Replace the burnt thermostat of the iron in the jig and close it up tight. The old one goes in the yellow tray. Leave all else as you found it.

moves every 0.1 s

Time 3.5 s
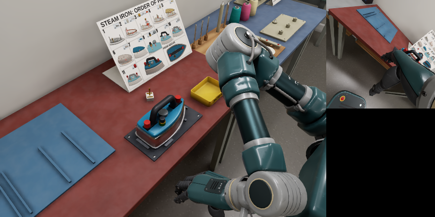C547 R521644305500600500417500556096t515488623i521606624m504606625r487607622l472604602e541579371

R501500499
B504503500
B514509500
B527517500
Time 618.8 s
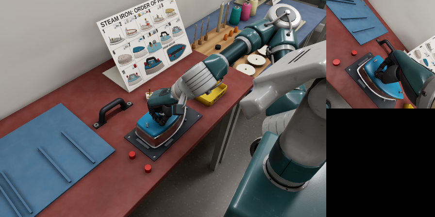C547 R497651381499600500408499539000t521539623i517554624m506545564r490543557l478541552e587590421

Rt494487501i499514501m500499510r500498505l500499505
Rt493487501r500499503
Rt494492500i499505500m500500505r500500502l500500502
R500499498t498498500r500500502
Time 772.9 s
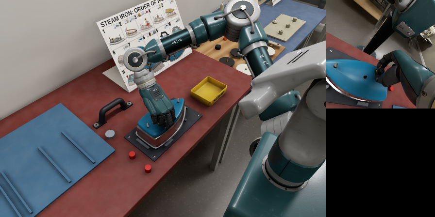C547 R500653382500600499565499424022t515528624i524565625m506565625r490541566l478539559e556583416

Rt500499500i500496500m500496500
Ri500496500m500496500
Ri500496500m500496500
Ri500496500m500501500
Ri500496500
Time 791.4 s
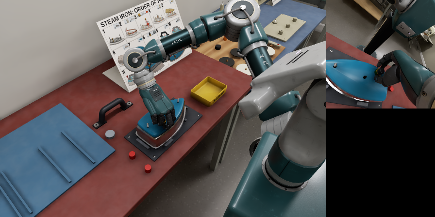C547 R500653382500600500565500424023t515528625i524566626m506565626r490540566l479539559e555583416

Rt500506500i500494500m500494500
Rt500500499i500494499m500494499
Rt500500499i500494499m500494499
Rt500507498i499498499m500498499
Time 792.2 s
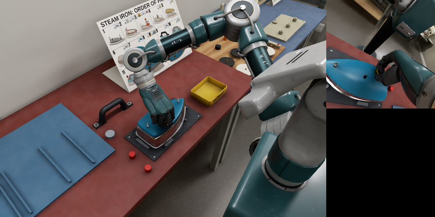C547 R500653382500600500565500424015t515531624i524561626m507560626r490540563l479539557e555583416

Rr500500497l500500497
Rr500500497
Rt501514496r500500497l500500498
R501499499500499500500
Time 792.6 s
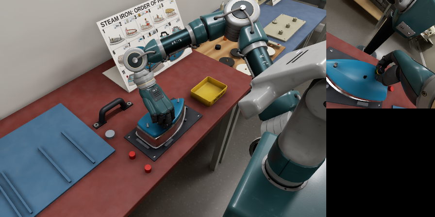C547 R500653382500600500565500424014t515531625i524560625m506559625r491540560l479539554e555583416

R501499499500493500500r500501498l500501498
R501499499500486500500
R500500499500482500500
R500500499501481500500r499501499l500501499
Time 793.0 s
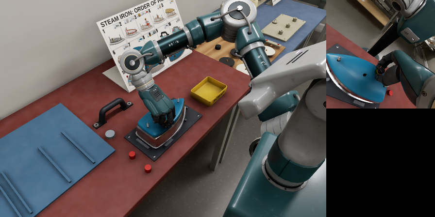C547 R500653382500600499578500437014t515531625i524560625m506560626r491541558l479540552e552583415

R500500499501481500500
R500499499500482500500
R500499499500482500500r500501499l500501500
R500500499500482500500
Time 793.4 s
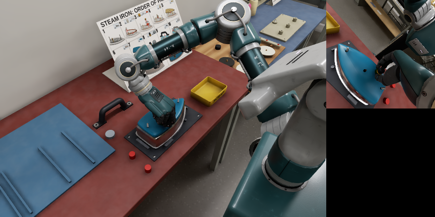C547 R500653382500600500592500461014t515531624i524561625m506560626r490542557l478541551e548583413

R500500499500481500500
R501499499501481500500
R501499499501482500500e493496495
R501499499500482500500
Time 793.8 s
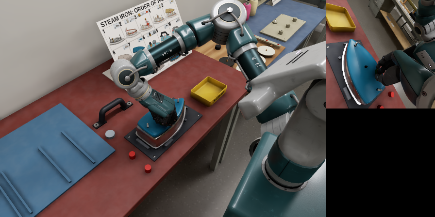C547 R500653382500600500599500488014t515531624i524561625m506560626r490542556l478542551e544582411

R501499499500482500500
R501500499500482500500
R501500499501482500500
R501499499501481500500
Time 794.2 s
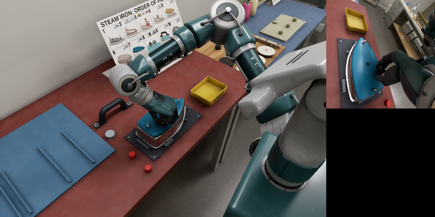C547 R500653382500600500599500516014t515531624i524560625m506560626r490542556l478542551e543582410

R500499499500481500500e497496497
R501500499500482500500e498490494
R501500499501482500500e499487492
R501499499501482500500
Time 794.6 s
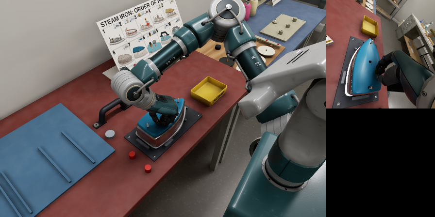C547 R500653382500600500590500543014t515531624i524560625m506560626r490542556l478542551e542578408

R501499499500482500500
R501499500500482500500e502497499
R501499499500482500500
R501500499500482500500
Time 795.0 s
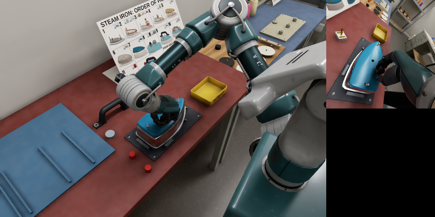C547 R500653382500600500575500566014t515531625i524560625m506559626r490542556l478542551e543576407

R500500500500482500500
R500500499501482500500
R500500499501481500500
R500500499500481500500
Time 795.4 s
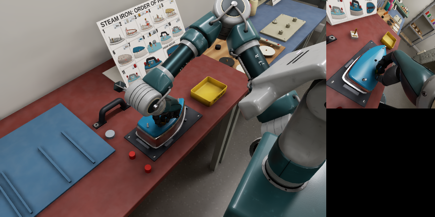C547 R500653382500600500554500584014t515531625i524560625m506559626r490542556l478542551e544577408

R500499500500482500500
R500499500500483500500e508498502
R500500499500490500500
hold
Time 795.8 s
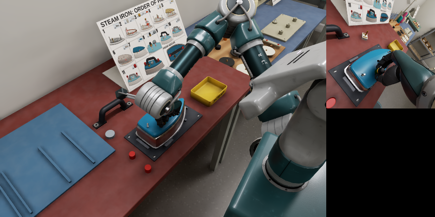C547 R500653382500600500533500594014t515531625i524560625m506559626r490542556l478542551e547576409

hold
Rt501510498i499496499m500496498r500501499
Rt500503499i500499499m500499499r500501500
Rt500499500i500501500m500501500r500499500
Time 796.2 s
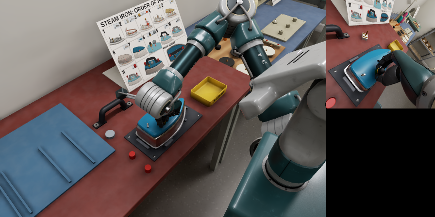C547 R500653382500600500534500594015t514530625i524560625m506560625r490543556l478542551e547576409

Rt500499500m500501500r500499500
R500499499t500499500i500502500m500502500
R500499499500499500500t500498500i500503500m500503500
Rt501495499i500506500m500508500r500500501l500499501
Rt501495499i500506500r500498503l500499504
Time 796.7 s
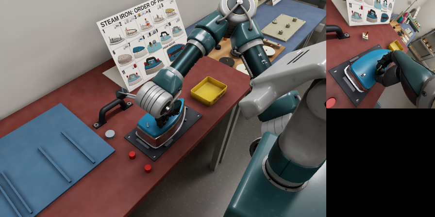C547 R500653383500600500533500594023t515526625i524564625m506564625r490542557l478541551e547576409

Rt500498500r500499506l500499503
Rr500499504l501499505
Rt500501500i499501500l501499504
Rm501500500r500500502l501499504
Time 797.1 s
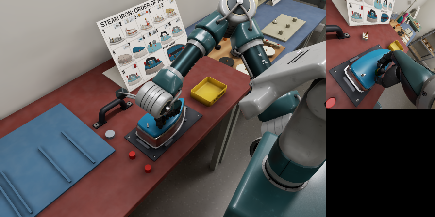C547 R500653382500600500533500594030t515524624i524569625m506569625r490540562l479540557e547576409

R500500499501502500500r500500502l500500502
R500500499501508500500r500500502
R501500498500514500500r500500502l500500501
R501499498500518500500r500500502e495494494
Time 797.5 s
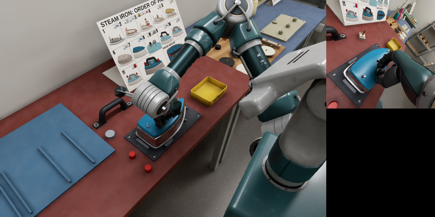C547 R500653382500600500543500590029t515525624i523569625m507569625r490540564l479539559e546576409

R500499498500519500500e494488489
R500499498500518501500
R501500499500518500500
R501500499500518500500
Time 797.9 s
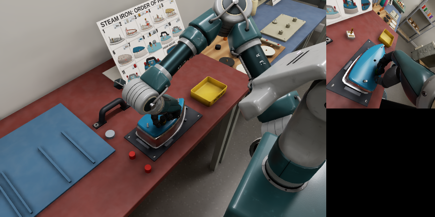C547 R500653382500600500567500575029t515525624i523569625m507569625r490540566l479539560e544573406

R500499498500518500500
R500499498500518500500e496500498
R500500498500519500500
R500500499500519500500
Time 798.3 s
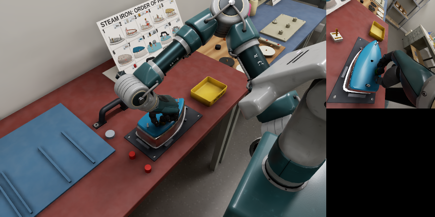C547 R500653382500600500585500553029t515525624i523569625m507569625r490540566l479539560e542574405

R501500499500518500500
R501499499500518500500
R501499498500518500500
R500500499500518500500
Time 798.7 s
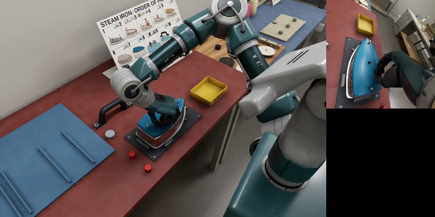C547 R500653382500600500596500528029t515525624i523569625m507569625r490540566l479539560e542575406

R500500499500518500500
R500499498500518500500
R500499498500518500500
R500500498500518500500
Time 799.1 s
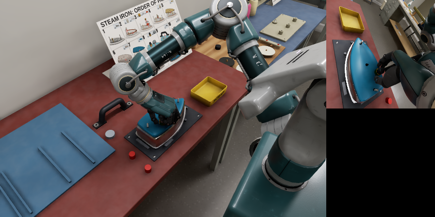C547 R500653382500600500600500501029t515525624i523569625m507569625r490540566l479539560e543576407

R500500499500519500500
R500499499500519500500
R501499499500518500500
R500499499500518500500
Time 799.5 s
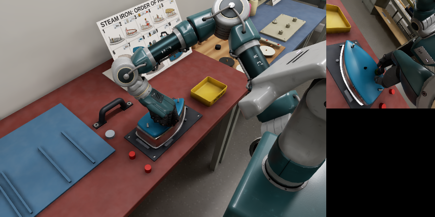C547 R500653382500600500596500473029t515525624i523569625m507569625r490540566l479539560e545577409

R500500499500518500500
R500500498500518500500
R501500499500518500500
R500500499500518501500e512507508
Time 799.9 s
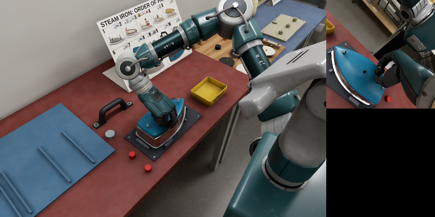C547 R500653382501600500585500448029t515525624i523569625m507569625r490540566l479539560e549578411

R500499498500518501500e513512511
R500499498500518500500e513514512
R500500499500517500500
R500500499500511500500
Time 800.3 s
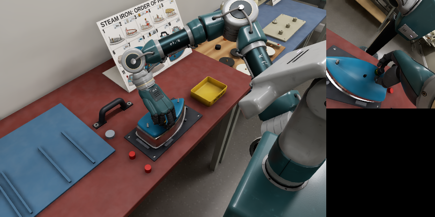C547 R500653382500600500568500427029t515525624i523569625m507569625r490540566l479539560e554583415

hold
R500500498
hold
Rt500502500i500499500m500497500
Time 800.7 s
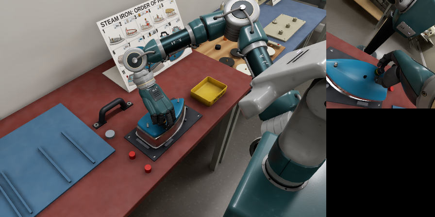C547 R500653382500600500566500425029t515525624i523569625m507569625r490540566l479539560e555583415

Rt500504500i500496500m500495500
Rt500504500m500495500
Rt500504500i500496500m500494500
Rt500504500i500496500m500494500
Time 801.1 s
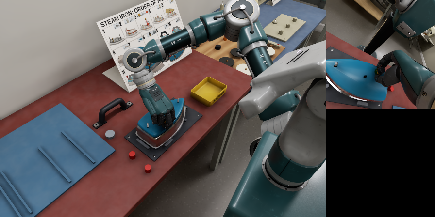C547 R500653382500600500566500425019t515529624i523564625m507562626r490540566l479539560e555583415

Rt500501500i500496500m500494500
Rt500499500i500496500m500500499
Ri500496500
Rt500502500i501500500m499498499
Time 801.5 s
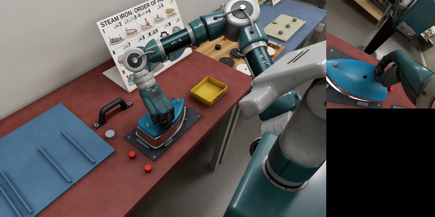C547 R500653382500600500566500425019t515528625i524561626m507562625r490540566l479539560e555583415

Rt500506499i500499500m499495499l500500499
R500499499500499500500t501510498i499497499m500493499r500500497l500500497
R500499499500492500500l501500497
R500500499500485500500i499496499m500494498r500500497
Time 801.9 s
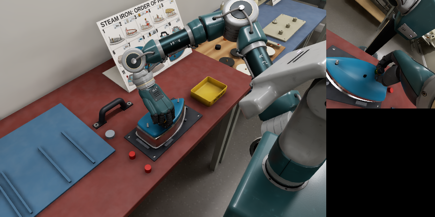C547 R500653382500600500572500430016t515530625i524561625m507560626r490540563l479539557e554583415

R501500499501482500500r500500497l501501498
R501500499501482500500t500509498m499493497l500500498
R501500499500482500500r500500497l500500498
R500499499500482500500r500500497l500500498
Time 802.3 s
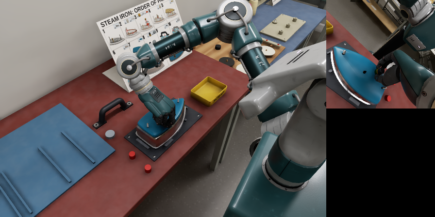C547 R500653382500600500588500452016t515529625i523560625m506560626r490540560l479539554e550583414

R500499499500481500500t500510497l500501498
R500500499501481500500r500501498l500501498
R500500499501482500500i499496498l500501498
R501500499500482500500r500501498
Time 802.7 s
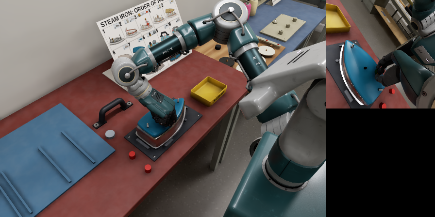C547 R500653382500600500598500478015t515530624i523560625m506560626r490541557l479541552e546583412

R501500499500482500500t501511497i499495498m500493497r499501499l500501499e494497496
R500499499500482500500r499501499
R500499499501481500500i500496499m500493497r499502499
R500500499501481500500
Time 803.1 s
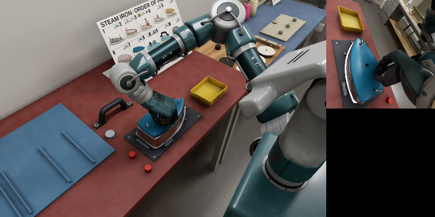C547 R500653382500600500600500507015t515530624i523560625m506560626r490542556l478542551e543582411

R500500499500482500500t501512497m500492497
R500499499500482500500
R500499499500482500500e498496497
R500499499500482500500e499490494
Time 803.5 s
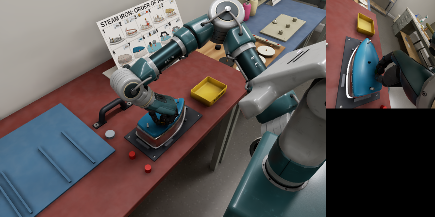C547 R500653382500600499594500534015t515530624i524560625m506560626r490543556l478542551e542581410

R500499499501482500500e500487492
R500499499501482500500
R500499499500481500500
R500499499500481500500e502496500
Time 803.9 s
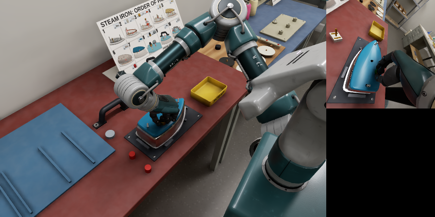C547 R500653382500600500581500559015t515530624i524560625m506560626r490543556l478542551e542577407

R500500499500482500500
R500500499500482500500
R500500500500482501500
R500499500501482501500
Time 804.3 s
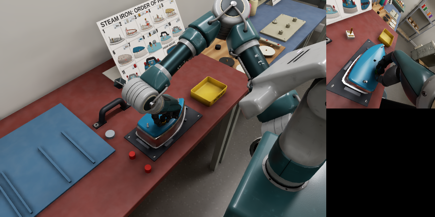C547 R500653382500600500562501578015t515529624i524560625m506560626r490543556l478542551e544576408

R500499499501482500500
R499499499500482500500
R500499499500482500500e509498502
R500499499500483500500
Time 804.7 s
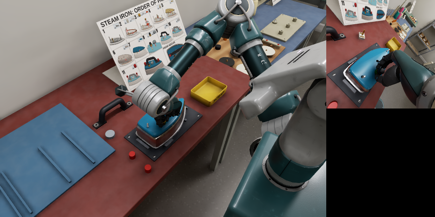C547 R500653382500600500538500592015t515529624i524559625m506559626r490543556l478542551e546576409

R500499498500489500500
hold
R500500499
hold
Rt501509498i499497499m500493497
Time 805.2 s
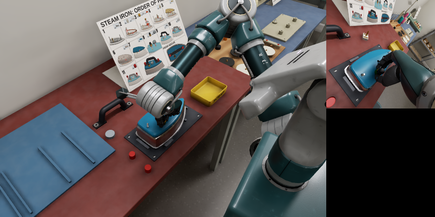C547 R500653382500600499532501595015t515529624i524559625m506559626r490543556l478542551e548576409

Rt500503499i500499500m500498499
Rt500499500i500501500m500501500
Rt500499500i500501500m500501500
Rt500499500i500502500m500502500
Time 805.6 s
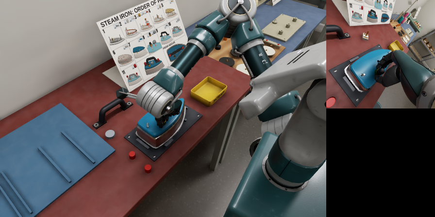C547 R500653382500600499532501595018t514528625i524561625m507561626r490543556l478542551e548576409

Rt500498500i500503500m500502500
Rt500495500i500506500m500507500r500499501l500499501
Rt501496500i500506500m500508499r500499502l500500503
Rt501499500m500505499r500498506l500499503
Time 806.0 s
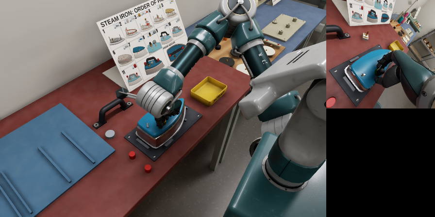C547 R500653382500600499532501595028t514524625i524566625m507567626r490542557l478541552e548576409

Rr500499504l501498506
Ri500501500
Rr500500502l500500503
R500499498501501500500l500500502
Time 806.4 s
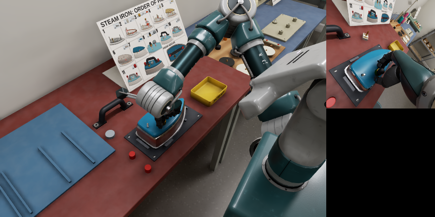C547 R500653382500600499532501595029t515524625i524568625m507569625r490541562l478539558e548576409

R500500498501508500500r500500502
R500500499500515500500r500500502
R500500499500518500500r500500502l501500501
R501500499500518500500r500500502
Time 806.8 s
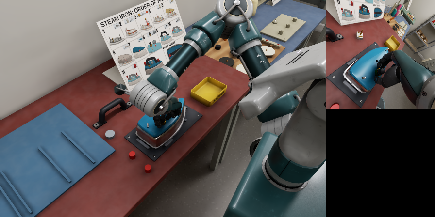C547 R500653382500600500549500587029t515524625i524568625m507569625r490541564l478539559e545576408

R501500498500518500500
R501500498500519500500
R500499498500519500500e495499497
R500499499500518500500
